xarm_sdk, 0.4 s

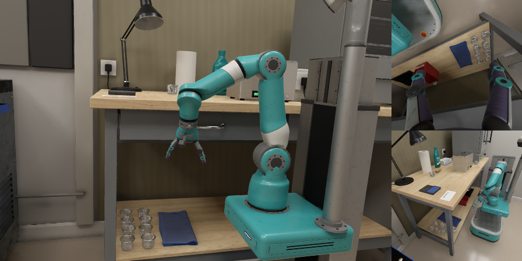R 315 -132 711, -6 -34 -94, 93 -37 7, 106, tips 0 -64 122, 10 63 123, -10 62 123. Camera 546 859 976, -25 -95 -16, -97 25 5
arm.set_servo_cartesian([315.0, -132.2, 711.3, 175.7, 19.7, 67.0])
arm.set_gripper_position(850)
arm.move_thumb(0.0, -63.7, 122.3)
arm.move_index(9.7, 62.6, 123.2)
arm.move_middle(-9.7, 62.3, 123.2)

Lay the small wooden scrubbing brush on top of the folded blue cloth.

arm.set_servo_cartesian([314.9, -132.0, 749.8, 175.7, 19.7, 67.0])
arm.move_thumb(0.0, -63.7, 121.7)
arm.move_index(9.7, 62.5, 123.2)
arm.move_middle(-9.7, 62.5, 123.2)
